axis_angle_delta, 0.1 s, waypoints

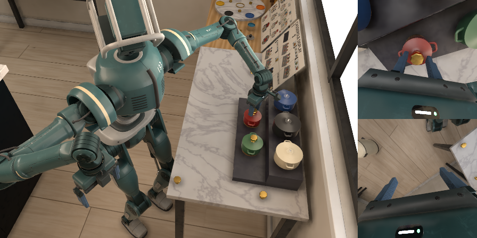R 275 -381 379, 0 0 -100, 0 100 0, 110. L 380 432 114, 0 0 -100, -8 -100 0, 46. Base. Camera 737 -598 1216, -41 52 -75, 78 63 1

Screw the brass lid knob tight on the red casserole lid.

right position: 0.0 0.0 0.0
left position: 0.0 0.0 0.0; rotation: 0.00 0.00 1.00 27.3
base: 0.0 0.0 0.0
